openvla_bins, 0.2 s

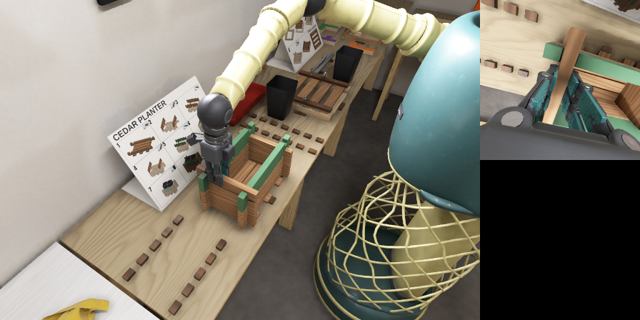R -64 45 911, -1 71 70, 52 -60 61, 18. Camera 854, 0 -71 -71

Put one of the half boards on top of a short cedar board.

128 131 131 128 128 128 0
